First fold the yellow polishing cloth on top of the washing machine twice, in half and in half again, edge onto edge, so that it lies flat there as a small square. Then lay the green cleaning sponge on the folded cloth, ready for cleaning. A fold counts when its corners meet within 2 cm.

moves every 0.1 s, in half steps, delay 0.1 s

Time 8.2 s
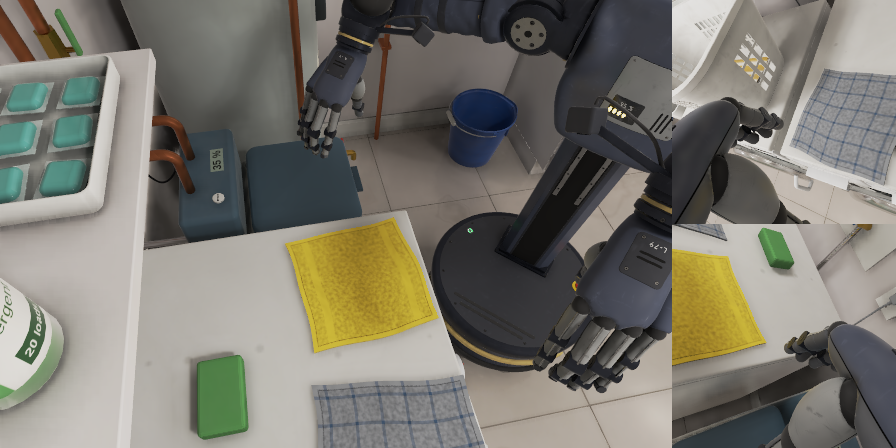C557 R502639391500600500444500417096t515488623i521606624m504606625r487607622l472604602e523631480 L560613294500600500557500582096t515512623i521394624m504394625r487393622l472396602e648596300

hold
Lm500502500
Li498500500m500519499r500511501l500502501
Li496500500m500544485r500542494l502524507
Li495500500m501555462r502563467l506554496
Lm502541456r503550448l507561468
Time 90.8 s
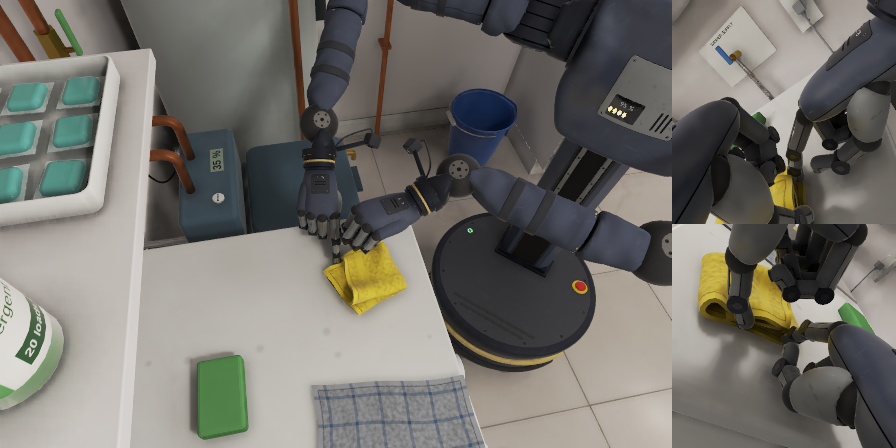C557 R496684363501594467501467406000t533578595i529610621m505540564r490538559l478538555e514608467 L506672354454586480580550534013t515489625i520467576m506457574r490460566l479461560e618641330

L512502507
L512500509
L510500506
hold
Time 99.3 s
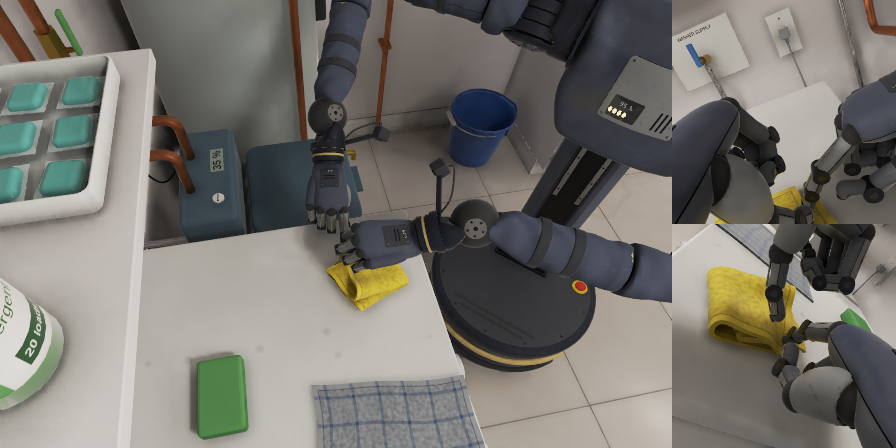C557 R500681364501595468502468405000t533578595i529610621m505540564r490538559l478538555e516608470 L504667348448583519584547527013t515489625i520467576m506457574r490460566l479461560e625639319

L492518508
L498516506
R500502500 L504512506
L508508506
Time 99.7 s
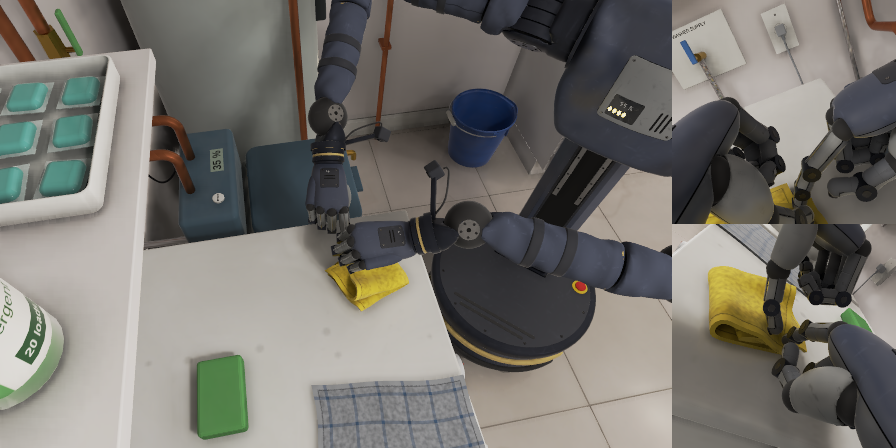C557 R500681364501595468502468405000t533578595i529610621m505540564r490538559l478538555e516608470 L502670349448583519584547527012t514489625i520467576m506457574r490460566l479461560e625641321

L512504509e506504494
R500500500500500500500 L512500509e506496490
L510492504e505488488
L510484502e505482486
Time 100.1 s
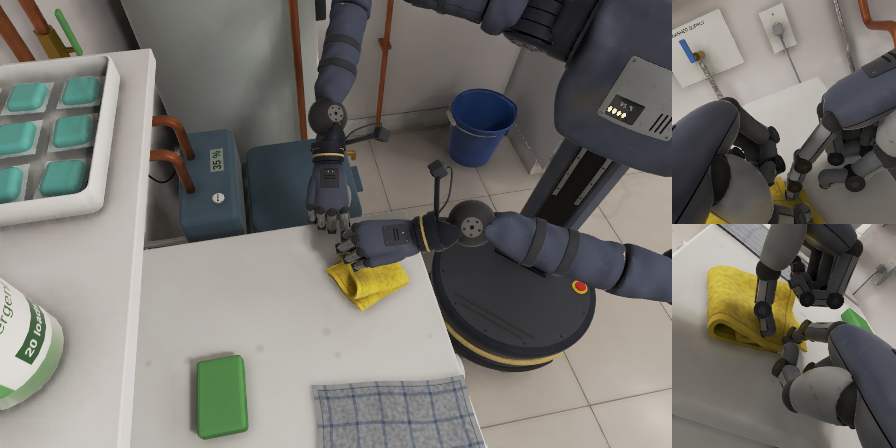C557 R500681364501595467502467405000t533578595i529610621m505540564r490538559l478538555e516608471 L505670351448583519584547527010t514487625i520467576m506457574r490460566l479461560e626641320

R500492502 L518476505e511480480
R498484504 L530472507
R489480512i500499501 L544478512
R479484519i500501500 L551488518
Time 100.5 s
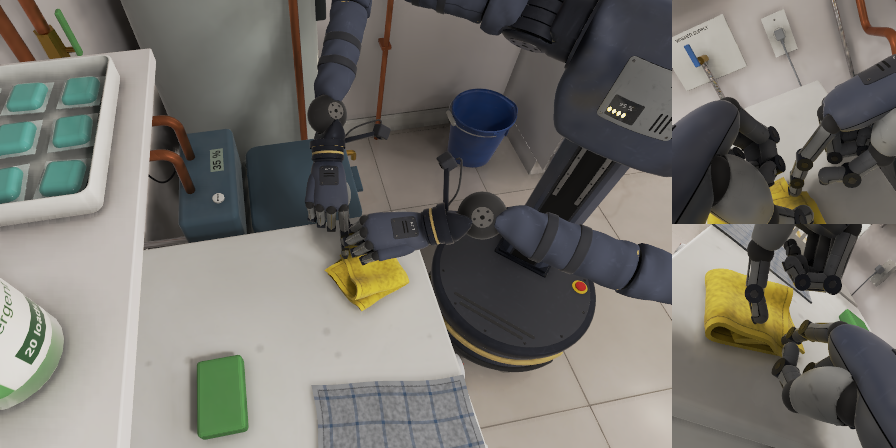C557 R500679365501595468502468405000t533578595i529609622m505540564r490538559l478538555e517608473 L509665352448583519584547527012t514489625i520467576m506457574r490460566l479461560e630639315

R463494528 L547506520
R453506534 L535518518
R459516530 L520524509502500500500
R471518521 L508524504
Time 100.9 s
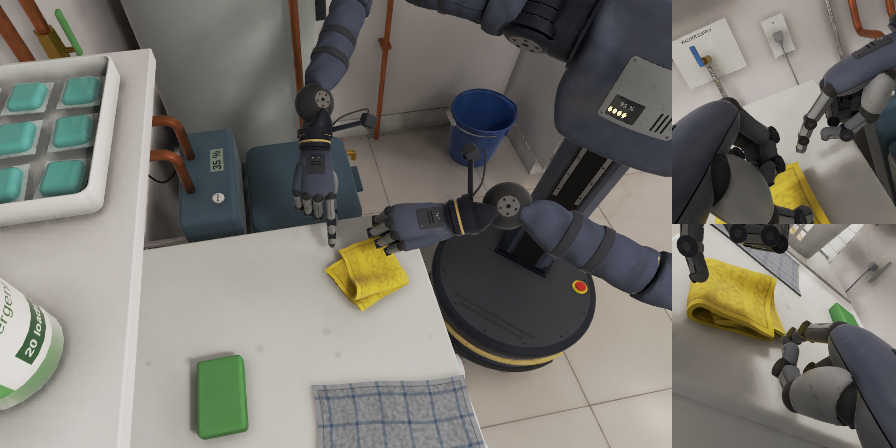C557 R491679371501595468502468405000t533578595i529610622m505540564r490538559l478538555e518612476 L518667356447583519584547527012t514489625i520467576m506457574r490460566l479461560e635644313

R486510509 L502516500
hold
R500500500
hold
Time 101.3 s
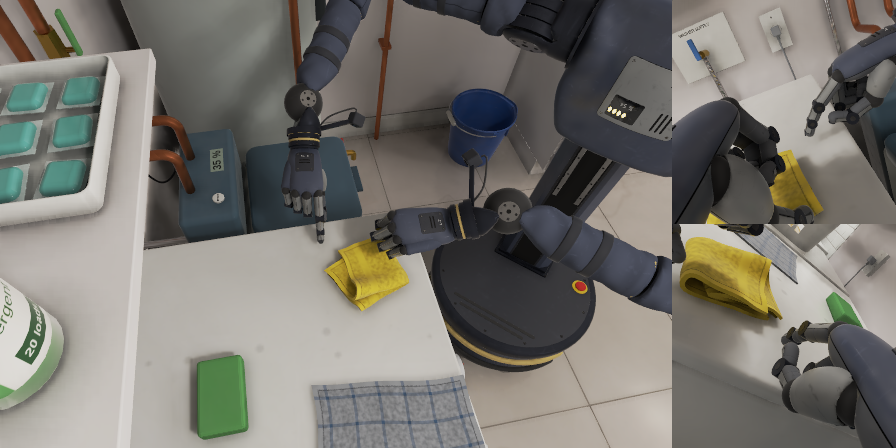C557 R489681373501595468502468405000t533578595i529610622m505540564r490538559l478538555e518612476 L519670356447583519584547528012t514489625i520467576m506457574r490460566l479461560e635646314

hold
L494500496498500500500
L488498491
L484498489
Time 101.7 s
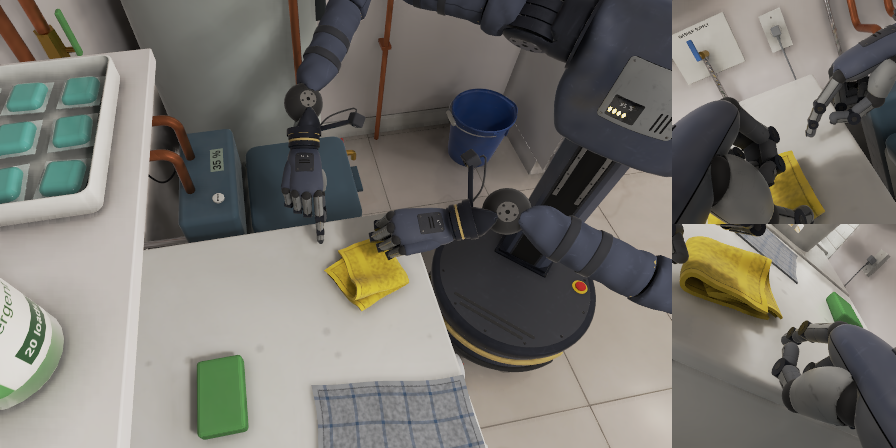C557 R489681373501595468502468405000t533578595i529610622m505540564r490538559l478538555e518612476 L518670355447583519584547527012t514489625i520467576m506457574r490460566l479461560e634645314

L482500491
L482500491e488486503
L482500489
L485500487
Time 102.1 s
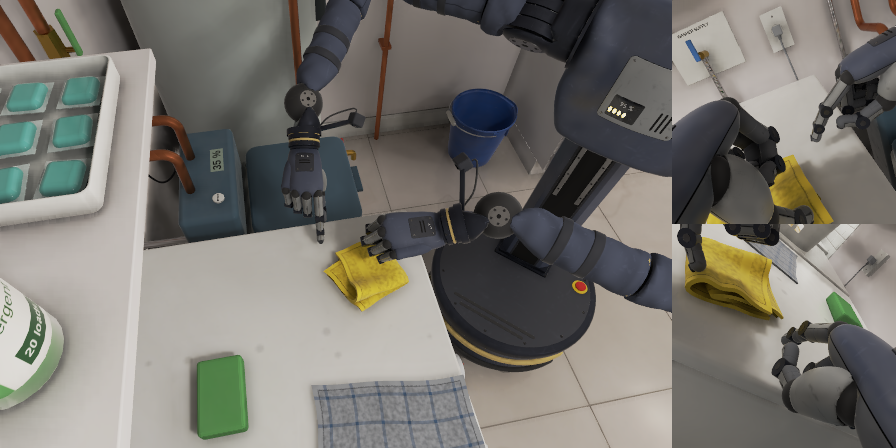C557 R489681373501595468502468405000t533578595i529610622m505540564r490538559l478538555e518612476 L514670353447583519584547527013t514489625i520467576m506457574r490460566l479461560e632643315

L486502489
L488500491
L490500494
L494500496
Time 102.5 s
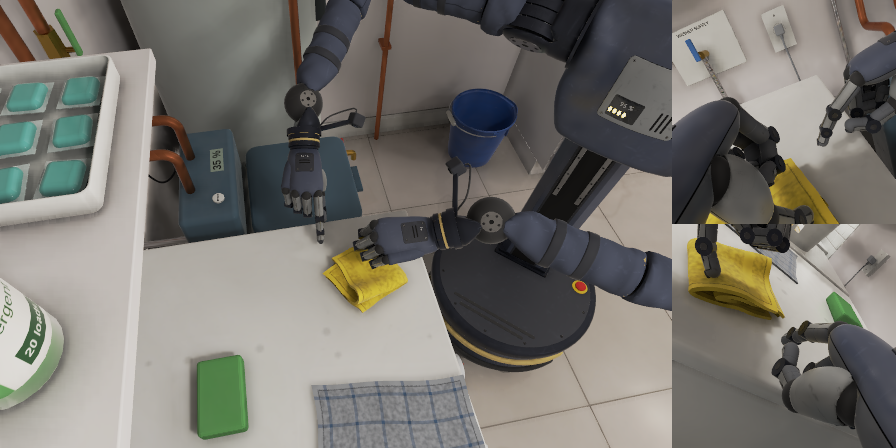C557 R489681373501595468502468405000t533578595i529610622m505540564r490538559l478538555e518612476 L511670351448583519584547527013t514489625i520467576m506457574r490460566l479461560e631642315

hold
hold
L502492500
L502484496
L497474484
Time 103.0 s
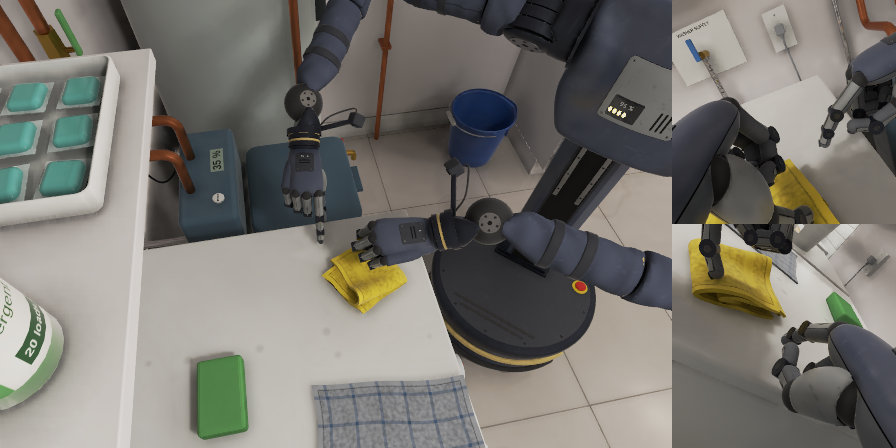C557 R489681373501595468502468405000t533578595i529610622m505540564r490538559l478538555e518612476 L511669351447583519584547527013t514489625i520467576m506457574r490460566l479461560e630641315

L491468468
L484470443
L477478425e497446484
L473492421500502500500e490450492
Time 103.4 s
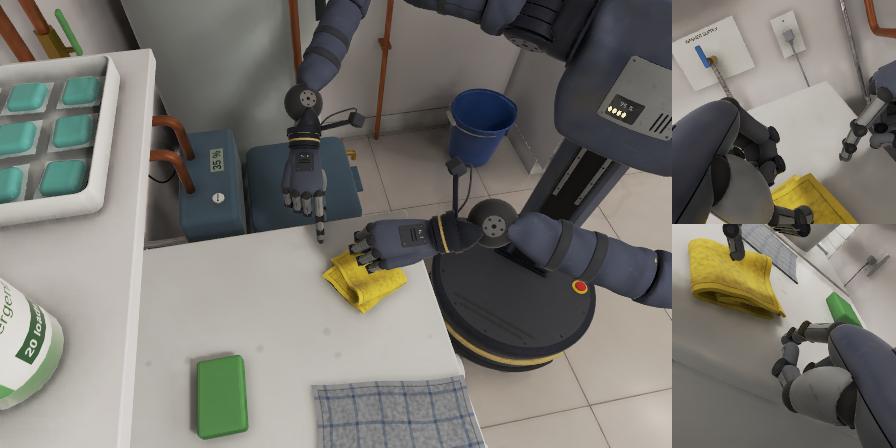C557 R489681373501595468502468405000t533578595i529610622m505540564r490538559l478538555e518612476 L508663342447583519584547527013t514489625i520467576m506457574r490460566l479461560e630632312

L475502427e488462499
L484512445e494478502
L492518462e494492504
L499520478e500504502
